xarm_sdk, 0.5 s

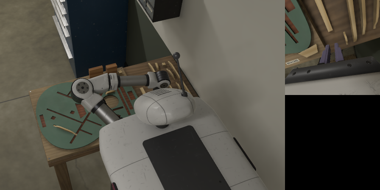R 488 -181 56, 0 0 -100, -15 -99 0, 15. Base. Camera -342 364 1404, 54 -30 -78, -40 -91 7
arm.set_servo_cartesian([487.6, -180.9, 56.1, -179.8, 0.1, -8.9])
arm.set_gripper_position(113)
base.move(0.0, 0.0, 0.0)

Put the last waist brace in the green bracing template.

arm.set_servo_cartesian([470.0, -233.5, 26.2, -180.3, -0.1, -0.8])
